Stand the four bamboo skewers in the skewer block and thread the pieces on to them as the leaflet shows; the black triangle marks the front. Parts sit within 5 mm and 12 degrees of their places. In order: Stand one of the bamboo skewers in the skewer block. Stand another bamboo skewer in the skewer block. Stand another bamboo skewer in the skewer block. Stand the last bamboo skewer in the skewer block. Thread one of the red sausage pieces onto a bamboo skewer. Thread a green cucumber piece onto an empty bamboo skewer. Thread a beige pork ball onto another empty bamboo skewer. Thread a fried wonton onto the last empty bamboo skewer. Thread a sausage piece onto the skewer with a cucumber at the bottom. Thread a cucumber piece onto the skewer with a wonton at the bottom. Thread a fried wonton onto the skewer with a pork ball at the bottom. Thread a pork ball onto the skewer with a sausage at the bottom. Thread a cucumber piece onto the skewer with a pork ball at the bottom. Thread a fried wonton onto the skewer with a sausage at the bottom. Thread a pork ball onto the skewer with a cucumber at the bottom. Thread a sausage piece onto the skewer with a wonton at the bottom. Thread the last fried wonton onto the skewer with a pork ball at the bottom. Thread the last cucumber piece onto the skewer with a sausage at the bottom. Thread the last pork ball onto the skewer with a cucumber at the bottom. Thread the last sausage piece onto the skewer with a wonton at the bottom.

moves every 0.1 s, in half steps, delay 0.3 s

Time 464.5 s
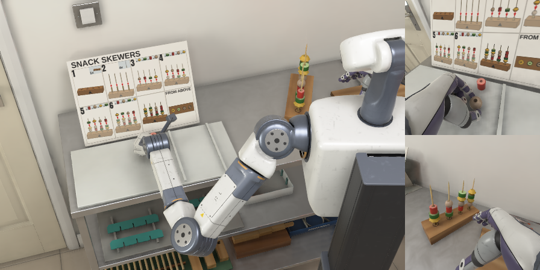C544 R624774594452588498470486594096t515488623i521606624m504606625r487607622l472604602e723731525 L456805557529587540582500442013t515472624i515433625m507457574r490460566l479461559e491777445

hold
Lt501494499i501506499m500500497r500500497
Lm500500497r500500497l501499498
Lm500500497l501499498
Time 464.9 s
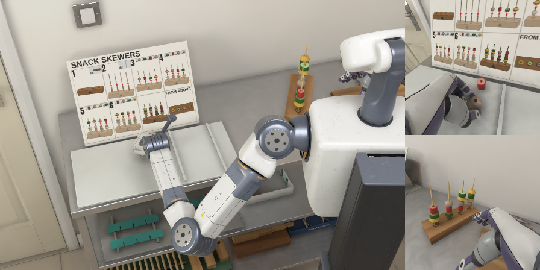C544 R624774594452588498470486594096t515488623i521606624m504606625r487607622l472604602e723731525 L456805557529587540582500442011t515472624i515434625m507457573r490460564l479461558e491777445

L500498500m500500497r500499497l500499498
L500490500e493492499
L500478500m500499498l500500499
L500464500
L501454501
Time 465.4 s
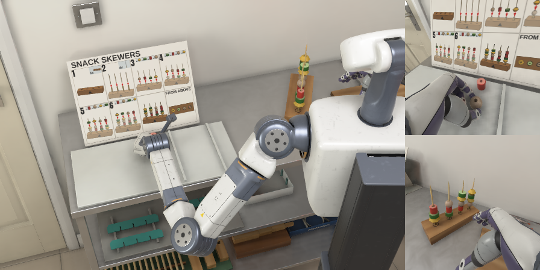C544 R624774594452588498470486594096t515488623i521606624m504606625r487607622l472604602e723731525 L456805557529587540582500442011t515471624i515434625m507457568r490459561l479460555e491777445

L503446506
L510442510500502500500
L527444527501508499500
L549450545501516499500
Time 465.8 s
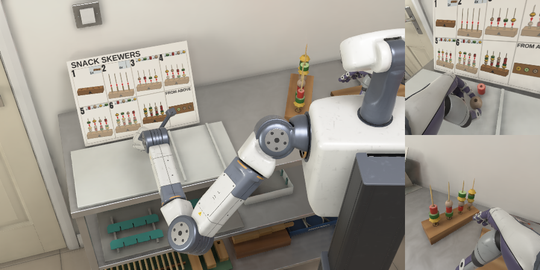C544 R624774594452588498470486594096t515488623i521606624m504606625r487607622l472604602e723731525 L456798557529587540582500442011t515471624i515434625m507456567r490459560l478460554e488774445

L561458552500520500500
L567462554500522500500e460474544
L570468551500522500500
L573472549500524500500
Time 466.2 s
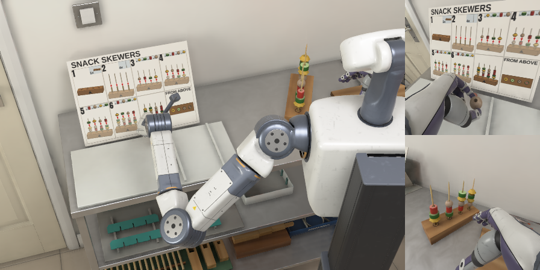C544 R624774593452588498470486594096t515488623i521606624m504606625r487607622l472604602e723731525 L462786563531587539578500438011t515471624i515434625m507456567r490459560l479460554e483772450

L571476544500524500500
L571478542500524500500
L576480543500526500500
L576480543501526499500
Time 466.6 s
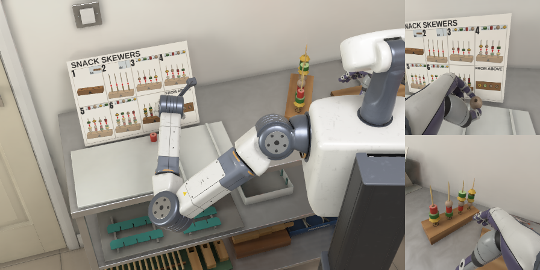C544 R624774594452588498470486594096t515488623i521606624m504606625r487607622l472604602e723731525 L478779574537587533566500425011t515471624i515434625m507456567r490459560l479460554e475767460

L577478541501526499500
L575476540500526500500
L574474539500526500500
L574472539501524499500
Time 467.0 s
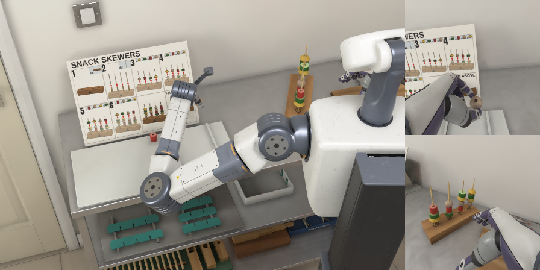C544 R624774594452588498470486594096t515488623i521606624m504606625r487607622l472604602e723731525 L494775583542587526551500414011t515471624i515434625m507456567r490459560l479460554e469761471

L575468540501524499500
L574468541501524499500
L573468540500524500500
L577466539500524500500
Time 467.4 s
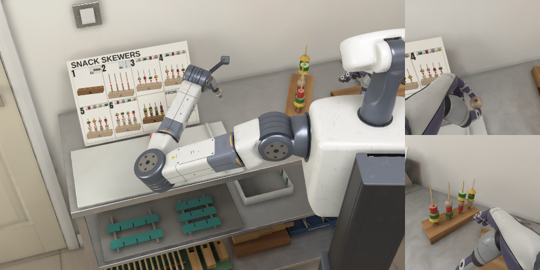C544 R624774594452588498470486594096t515488623i521606624m504606625r487607622l472604602e723731525 L511769591546587517534500406011t515471624i515434625m507456567r490459560l479460554e465753486

L575466537501524499500
L577466536501524499500
L577468533500522500500
L580472530500520500500
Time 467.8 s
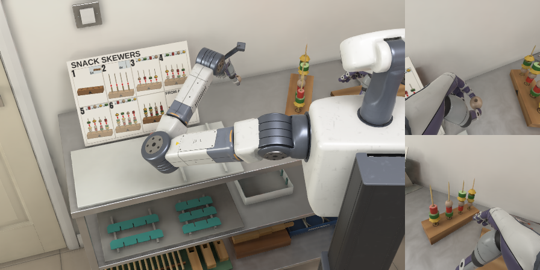C544 R624774594452588498470486594096t515488623i521606624m504606625r487607622l472604602e723731525 L527762599548587508517500401011t515471624i515434625m507456567r490459560l479460554e469755504

L581476529501520499500
L581478529501520499500
L582478527500518500500
L584478526500518500500
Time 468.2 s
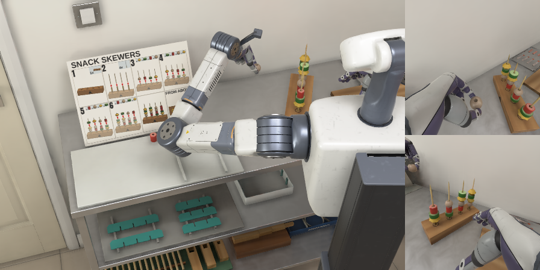C544 R624774594452588498470486594096t515488623i521606624m504606625r487607622l472604602e723731525 L546755607550587499498500400011t515471624i515434625m507456567r490459560l479460554e482757525

L580484524500516500500
L572490523500512500500
L560496516501508499500
L544500507
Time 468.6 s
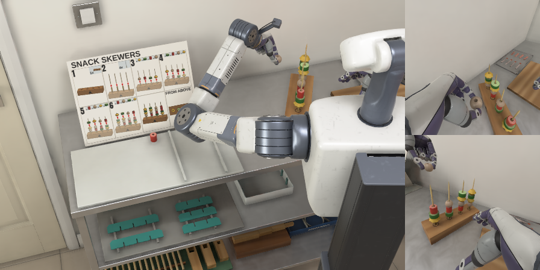C544 R624774594452588498470486594096t515488623i521606624m504606625r487607622l472604602e723731525 L562751612549587493485500401011t515471624i515434625m507456567r490459560l479460554e492756536

L530502498
L520504494
L511504497
L504502499
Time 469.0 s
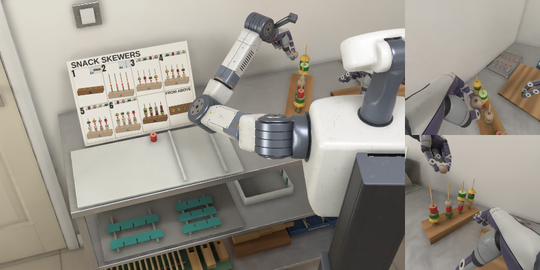C544 R624774594452588498470486594096t515488623i521606624m504606625r487607622l472604602e723731525 L575750615549587490479500402011t515471624i515434625m507456567r490459560l479460554e501755543

hold
hold
hold
hold
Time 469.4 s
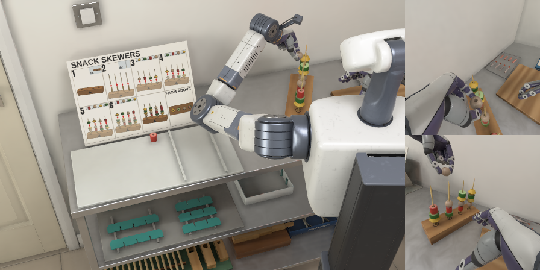C544 R624774594452588498470486594096t515488623i521606624m504606625r487607622l472604602e723731525 L578750614549587490479501402011t515471624i515434625m507456567r490459560l479460554e502756544

L504500499
L511500497
L516500496499500501500
L517502497
L516504496
L513504496
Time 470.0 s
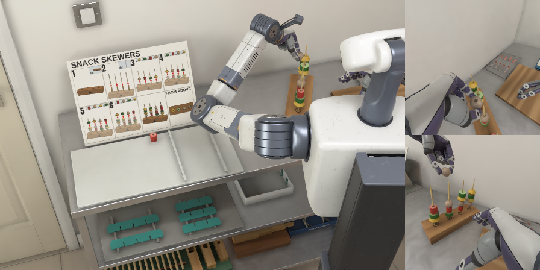C544 R624774594452588498470486594096t515488623i521606624m504606625r487607622l472604602e723731525 L579750614549587490479501402011t515471624i515434625m507456567r490459560l479460554e503756544

L508506497
L504508499
L501510499
L500512500
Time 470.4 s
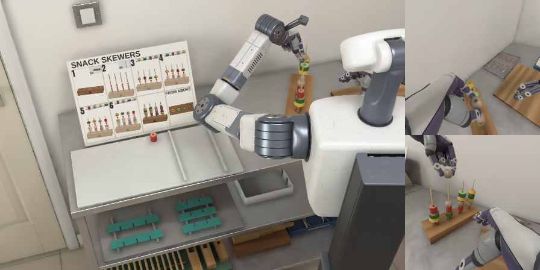C544 R624774594452588498470486594096t515488623i521606624m504606625r487607622l472604602e723731525 L582751613548587490479500402011t515471624i515434625m507456567r490459560l479460554e504756545

L500512500
L500514500
L500514500
L500514500
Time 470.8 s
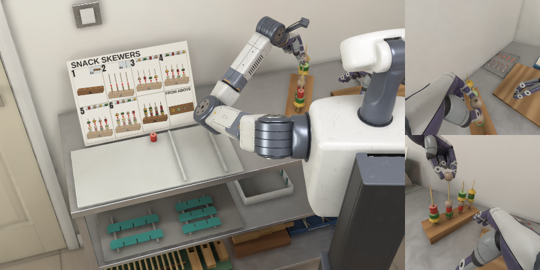C544 R624774594452588498470486594096t515488623i521606624m504606625r487607622l472604602e723731525 L583753613548587489479500402011t515471624i515434625m507456567r490459560l479460554e505758544

L500514500
L500514500
L497512500
L497512500
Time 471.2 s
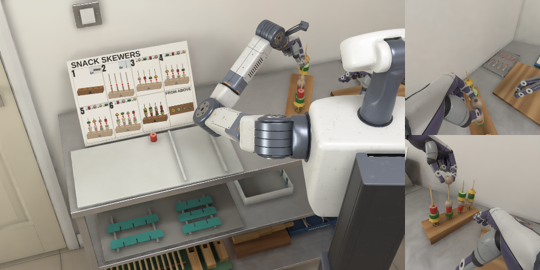C544 R624774594452588498470486594096t515488623i521606624m504606625r487607622l472604602e723731525 L583756613549587489479500402011t515471624i515434625m507456567r490459560l479460554e504759543

L500512500
L500512500
L500508500
hold
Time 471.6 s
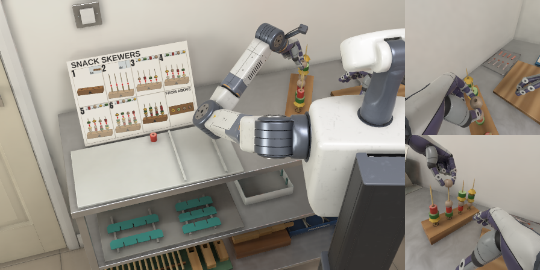C544 R624774594452588498470486594096t515488623i521606624m504606625r487607622l472604602e723731525 L582759613549587490479500402011t516471624i515434625m507456567r490459560l479460554e504760542

hold
hold
L500506500
L501516501
